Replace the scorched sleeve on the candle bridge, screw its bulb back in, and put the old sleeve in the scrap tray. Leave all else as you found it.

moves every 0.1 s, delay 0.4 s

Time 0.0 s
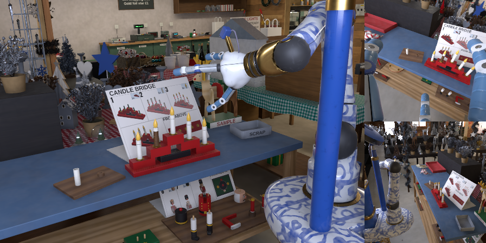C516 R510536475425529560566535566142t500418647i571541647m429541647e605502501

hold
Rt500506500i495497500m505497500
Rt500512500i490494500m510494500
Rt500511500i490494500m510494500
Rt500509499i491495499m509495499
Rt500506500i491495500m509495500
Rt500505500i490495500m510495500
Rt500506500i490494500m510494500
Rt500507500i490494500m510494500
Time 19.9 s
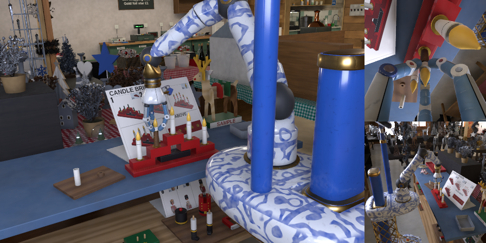C516 R472594557500600500538500408017t500483647i514507647m485508647e539490535

R500500500501558499500t500496500
R500500500501559499500i502502500
R500500500500558499500
R501499500500558499500
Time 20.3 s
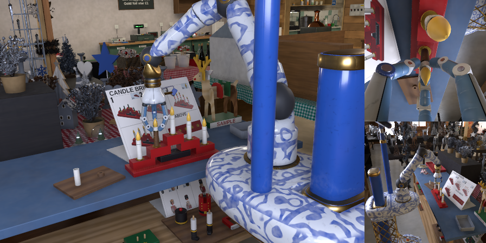C516 R472593557500600500491500400023t500480646i516509646m482510646e536488531

R500499500501558499500
R501500500501559499500
R500500500500559499500
R500500500500558499500
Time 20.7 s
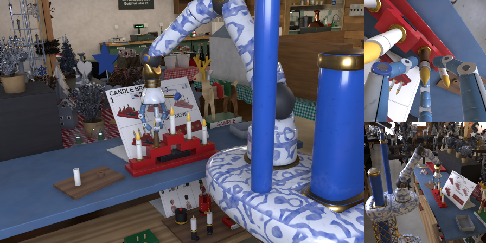C516 R472593557500600500416500445030t500477646i520512646m480511647e533487526

R500500500501558499500
R500500500501558499500
R500500500501558499500
R500500500500558499500
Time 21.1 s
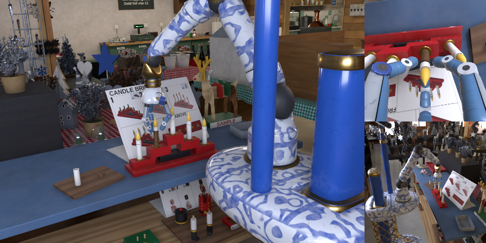C516 R472593557500600500405500532030t500477646i520512646m480511647e529486521

R500500500500558499500
R500500500501559499500
R500500500501558499500
R501500500501558499500
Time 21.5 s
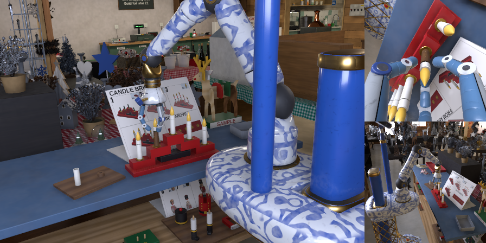C516 R472593557500600500465500594030t500477646i520512646m480511647e526486517

R500500500501558499500t500502500i499499500m502499500
R500500500501559499500t500505500i497498500m504498500
R500499500501554499500m504497500
R500499500500533499500t500505500i497498500m504497500
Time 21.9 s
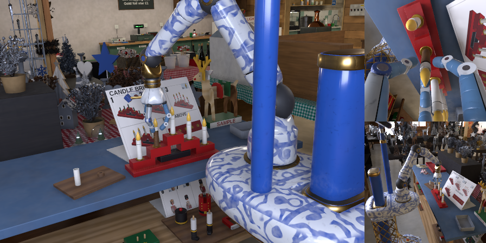C516 R472593557500600500552500586030t500477646i520512646m480511647e523486513

R500500500500511500500t500505500i497498500m504497500
Rt500505500i497498500m505498500
Rt500505500i496498500m505498500
R500500500500500500500t500499500m500500499
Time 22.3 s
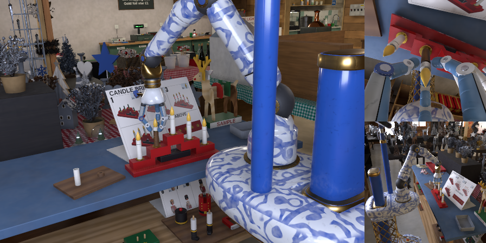C516 R472593557500600500598500521022t500482646i517510646m484509647e520487509

Rt500504498i495497498m506496497
R501500500500496500500t500509495i490494494m512493493
R501500500500475500500
R501499500500453501500
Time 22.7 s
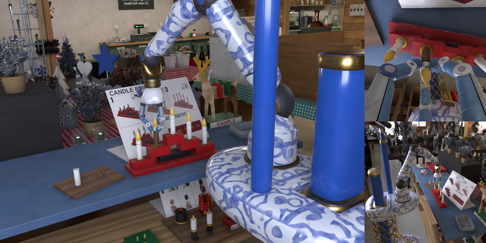C516 R472593557500600500599500516016t500485647i515509647m486508648e520487509

R501499500499443501500t500509496i490494495
R501499501499441501500t500510495i489494494m513493493
R501499501499442501500t500511495i487493493m514492492
R501499501500442501500t500512494i487492492m515492491
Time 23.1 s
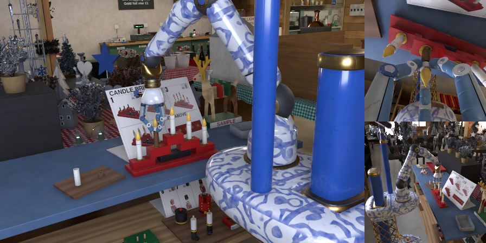C516 R472593557500600500586500551014t500486646i514508646m487507647e522486511

R501499501499442501500
R501499502499441501500
R501499502499441501500
R501499501499442501500
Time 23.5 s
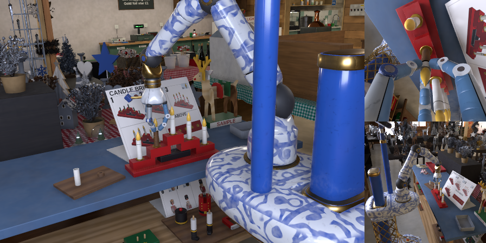C516 R472593557500600500514500599014t500486646i514508646m487506646e525486515

R500499502499442501500
R500499502499441501500
R500499501499441501500i486493492m513492492
R500498501500442501500
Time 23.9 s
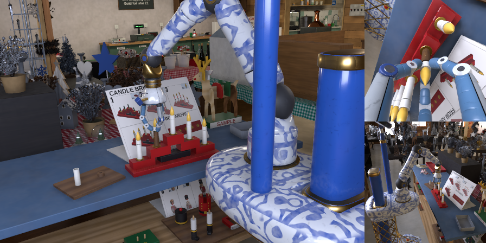C516 R472593558500600500431500572014t500486646i514507646m488507646e528486519

R499498501500442501500
R499499501499442501500
R499499501499441501500
R499498501499441501500e510504515
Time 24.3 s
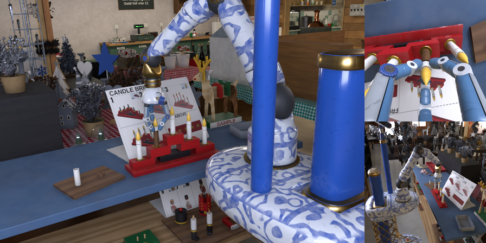C516 R472593558500600500400500491014t500486646i515508646m488507646e531487524

R499498500499442501500
R500499500499442501500
R500498499500442501500
R500498499500446501500t500508496i489493494m510493495
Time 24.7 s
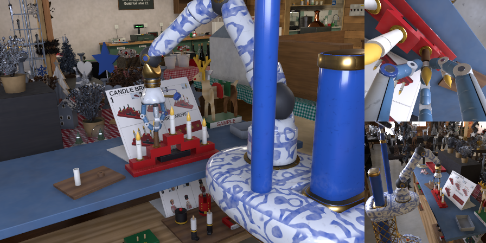C516 R472593558501600500446500416014t500486646i514508646m488507646e535488529

R500498500499467501500t500503499i496497498m504498498
Rt500499500i501500500m500500499
R500499500500499500500t500498500m500500499
R501499500500505500500t500498500i502500500m499500500
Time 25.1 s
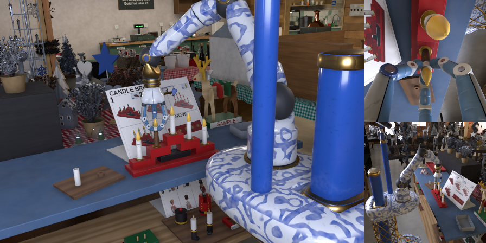C516 R472593558501600500520500402014t500487646i514509646m488507646e537490534

R501499500500525500500t500497500i502501500m499501500
R501500500501546499500t500494500i505503500m495503500
R501500500501557499500t500494500i504502500m494503499
R501500499500559499500i502501500m496502500
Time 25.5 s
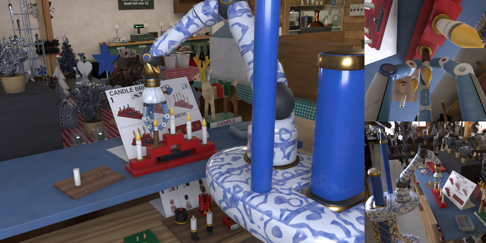C516 R472593558500600500535500406018t500485646i516509646m486508647e539490535

R500500500500558499500
R500500500501558499500t500499500
R500500500501558499500
R500500500500559499500
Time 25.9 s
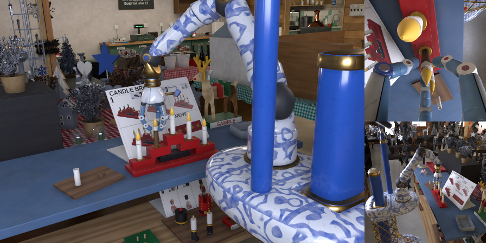C516 R472593558500600500469500405028t500479646i520511646m481511646e536488531

R501500500500559499500
R500500500501558499500
R500500500501558499500
R500500500500558499500
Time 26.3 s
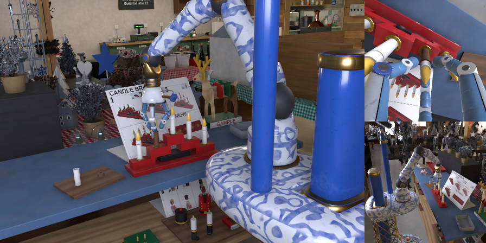C516 R472593558500600500406500465029t500478646i520511646m480511647e533487526

R500499500500558499500
R500499500501559499500
R500500500501559499500
R500500500501558499500
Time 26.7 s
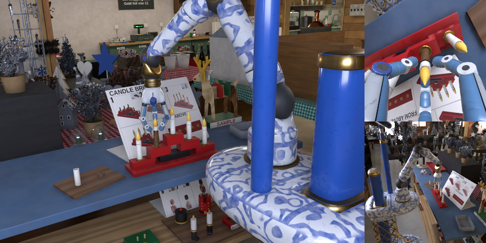C516 R472593558500600500421501561030t500477646i520511646m480511647e529486520

R500500500501558499500
R500500500501558499500
R501500500501558499500
R500500500501558499500
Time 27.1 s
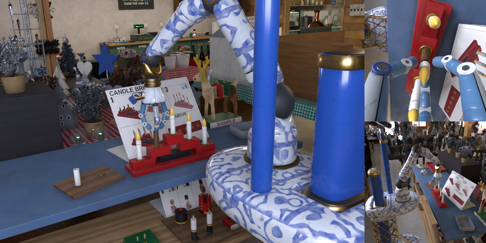C516 R472593558500600500499500600030t500477646i520511646m480511647e525486516

R500500500501558499500
R500500500501559499500t500502500i498499500m502499500
R500500500501559499500t500505500i496498500m504498500
R500500499501554499500i496498500
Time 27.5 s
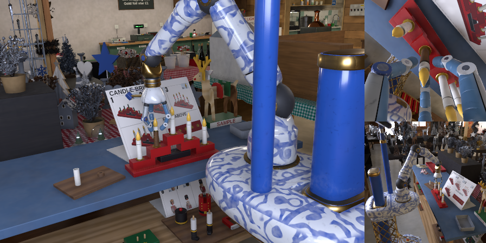C516 R472593558500600500577500564030t500477646i520511646m480511647e522486512

R500500500500533500500t500505500i496498500m504497500
R500500500500511500500t500505500i496497500m504497500
Ri496497500m504497500
Rt500505500i496497500m500500499
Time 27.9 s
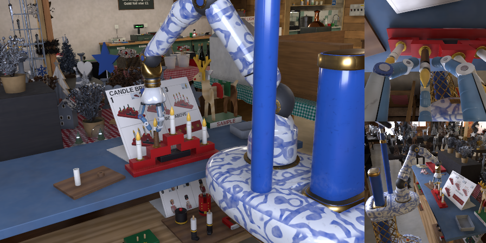C516 R472593558500600500598500481023t500481646i517510647m483510647e519487508

R501500500500495500500t500501499i498499499m503499498
R501500500500475500500t500505497i493496496m508495496
R500500499499453501500t500508496i489494494m513493494
R500499499499443501500t500509496i489494494m513493494
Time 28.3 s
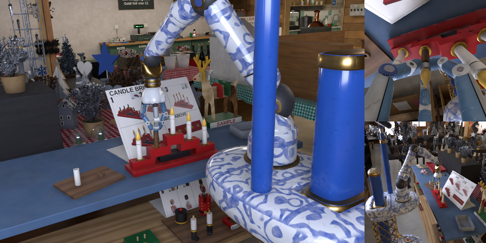C516 R472593558500600500596500471016t500485647i514508647m485508647e518487507

R500499500500441501500t500510495i488493493m513493493
R500499499500441501500t500511494i486493492m514492492
R501499499499442501500t500512494i486492492m515492492
R501499500499442501500
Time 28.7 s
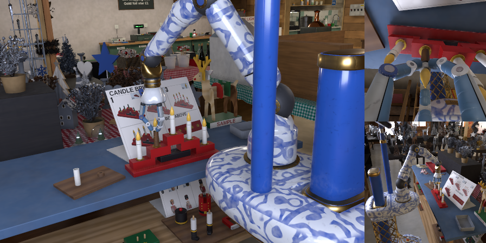C516 R472593557500600500595500531014t500486646i513507646m486508646e521486510

R501499500499441501500
R501499500499441501500
R501499500499442501500
R501499500499442501500
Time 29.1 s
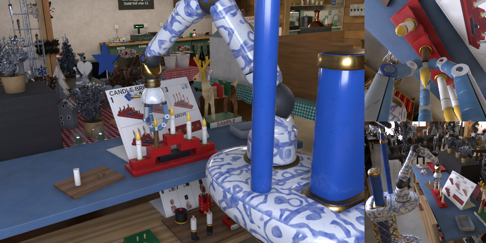C516 R472593557500600501535499594014t500486646i513507646m486508646e524486514

R501499500499442501500
R501499500499442501500
R501499500499442501500
R501499500499441501500
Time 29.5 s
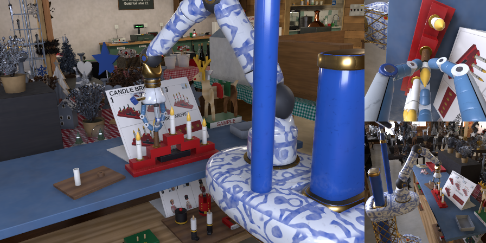C516 R472593557500600500448500586013t500486646i513507646m487508646e528486518

R501499501500442501500
R501498501500442501500
R501498501499442500500i485492491m514491492
R501499501499441500500
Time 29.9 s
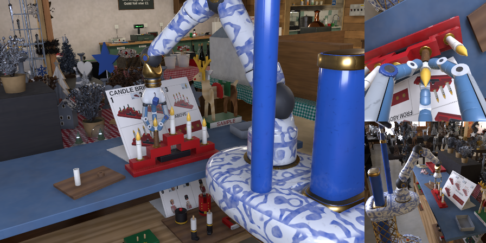C516 R472593557500600500401500513013t500486646i513507646m487508646e531486522

R501499501500441501500
R500498501500442501500
R500499500499442501500
R500500500499441501500
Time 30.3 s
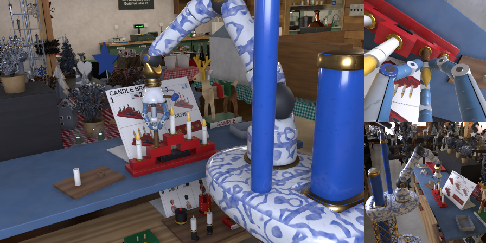C516 R472593558500600500428500431013t500487646i513507646m486508646e534487527

R500499500500446501500
R500497500500467500500
R500497500500489500500
R500498500t500509495i487494493m512492493
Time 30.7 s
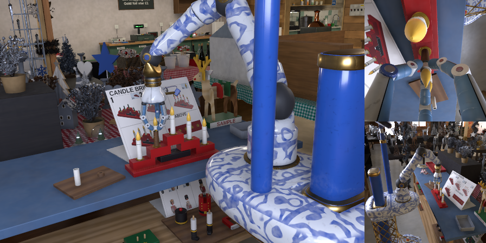C516 R472593558500600500498500400013t500487646i513507646m486508646e537488531

Rt500507497i489496495m510494495
hold
Ri490495495m511494495
R500498500m512494494
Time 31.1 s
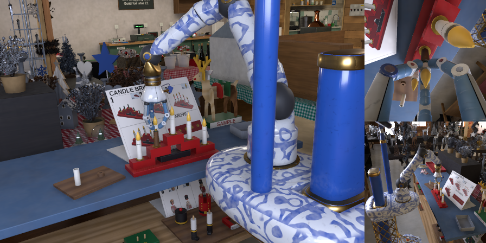C516 R472592558500600500538500408013t500486646i513507646m486507647e539489534

R500493500
R498487499
R489478495502500503500
R479473489504501506500
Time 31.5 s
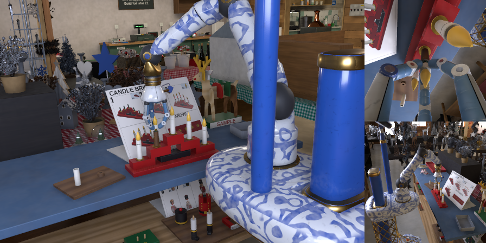C516 R472592558500600500538500407014t500486646i512507646m485507647e539489534

R467480482506502511500
R456490478508502516500
R451503476506502516500t500508496i489495494m513494494
R451514476502502512500t500509495i488494493m515493492
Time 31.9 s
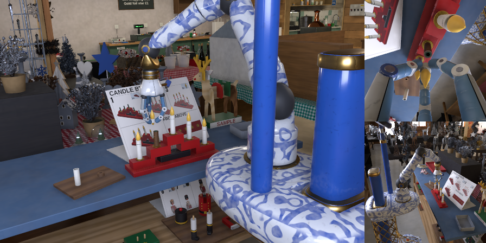C516 R467583555496600503537505407014t500486646i512507646m485507647e540486529

R452523478498503503500t500510495i487493493m516492492
R454529479495503495500t500511495i486492492m517492491
R457535481494502488500
R461540484493502484500
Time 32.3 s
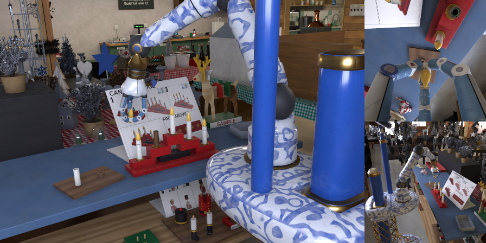C516 R446583546476596512532519407014t500486646i512507646m485507647e533487526

R472542488494502487500
R483540492497501492500
R493529496499500496500
R498518499
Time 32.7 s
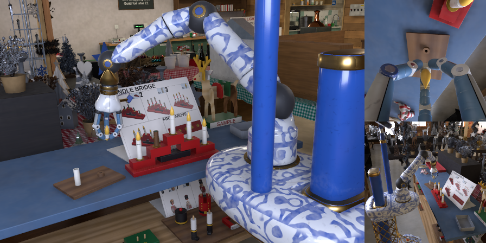C516 R428598537492600503530505405013t500487646i512507646m486508647e508507530

R500509500t500508496i488494494m514493493
Rt500507497i490495495m512494494
hold
hold
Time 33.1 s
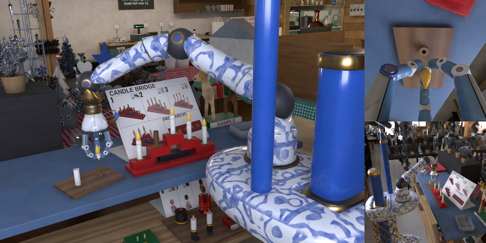C516 R423611535501600500530499404013t500487646i512507646m486508647e498520530

R501505501
R502511502
R502518502
R501521501
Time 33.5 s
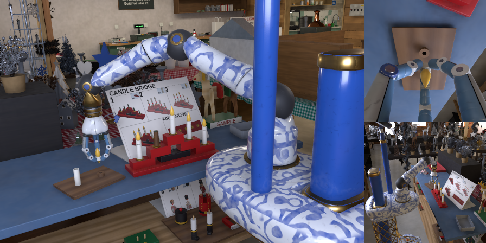C516 R423612535501600500530500404014t500486646i513507646m485508647e498520530

R500518500
R500512500
R500508500
R500507500
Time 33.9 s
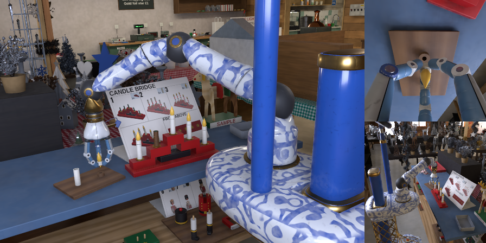C516 R424618536501600500530500404014t500486646i513507646m485508647e498522531

Rt499508496m513494493
R501501500t499507496i490496495m512494494
hold
hold
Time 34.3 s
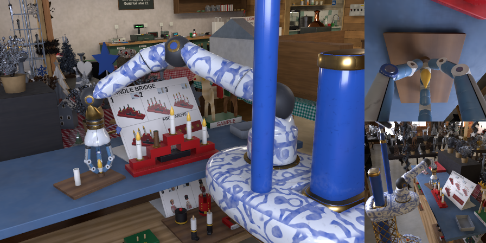C516 R423623536500600500530500404014t500486646i513507646m485508647e496525531

Rt500505498i492497497m510496496
R500500500500501500500t500502500i497499499m503498499
Rt500499500i501500500m499500500
R500500500500499500500t500499500i501501500m499501500
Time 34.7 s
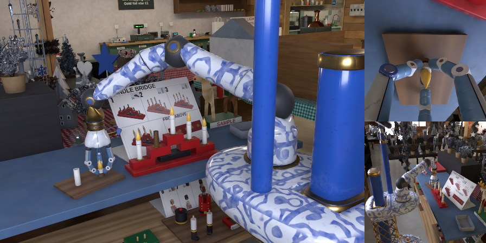C516 R424624536500600500530500404014t500486646i512507646m485508647e496525531

R500500500500499500500t500498499i502501499m499501499
Rt500498500m498501500
Rt500494500i505503500m495503500
R500498500t500490501i508505501m493505500
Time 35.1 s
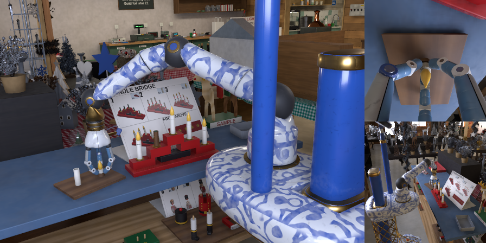C516 R424624536500600500529500404017t500485646i514508647m484509647e496525531

R500493500t500491500
R500486500i505503500
R501475500500502500500
R501464500501505502500t500499500
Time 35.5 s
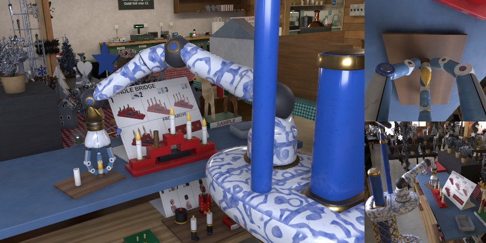C516 R424624536500600500530500404028t500479646i518511646m480511647e496525531

R502455500502511507500
R504450500503517512500
R508452501503520516500
R513457503503521519500
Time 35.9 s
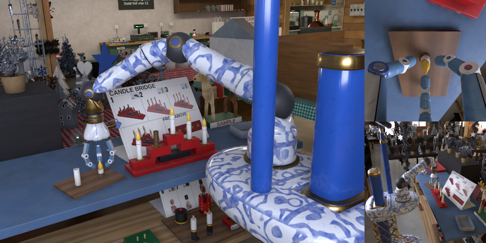C516 R424613536499600501526501403038t500473646i523513646m476514647e499519530

R518465504503521519500
R523472504502520518500
R528479506502520515500
R534484508503522512500
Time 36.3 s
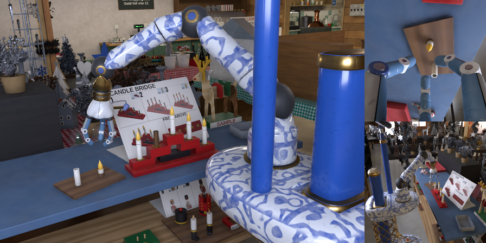C516 R426592536476597509496508400038t500473646i523513646m476514647e515497525

R543491510504527510500
R550497512503530507500
R553501513501531503500
R553506514500530499500
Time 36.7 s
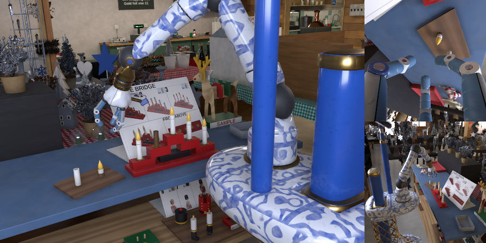C516 R438582539458588523463507407038t500473646i523514646m476514647e531482511

R549510514499525499500
R543511513499520500500
R532511511499513501500
R519511509499507501500
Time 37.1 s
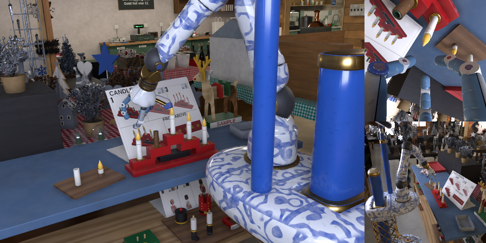C516 R461582545466584542426503433038t500473646i523514646m476514647e540476498

R507510507
R501509505500501499500
R498506503
R499502501
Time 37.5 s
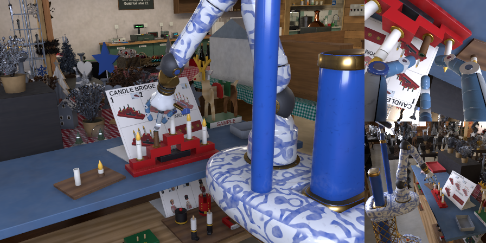C516 R476587549473585546414500450038t500473646i523514646m476514647e544475497

hold
hold
R498503501
R495507503
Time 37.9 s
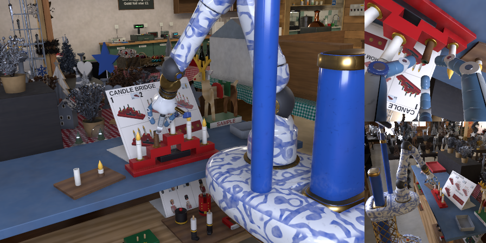C516 R476590551474585546413500450038t500473646i523514646m476514647e541476499

R494511506
R494514508
R494515508e484507509
R496514507t500502500i498499500m503498499e486507508
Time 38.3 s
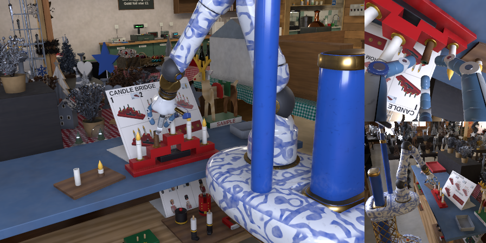C516 R475591551474585546413501450038t500473646i523514646m476514647e539477500

R497511506t500504500i496498500m505497499e489505505
R497507504500500501500t500504500m505497500
R498503503t500504500i496498500
Rt500504500i496497500m504498500
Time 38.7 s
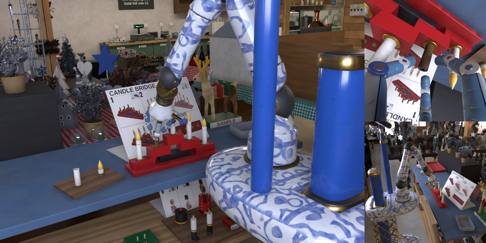C516 R473598555475585546413501450038t500473646i523513646m477514647e532480503

R501500500t500504500i496497500m504497500
Rt500504500i496497500m504497500
Rt500504500i496498500m504497500
Rt500504500i496498500m505497500
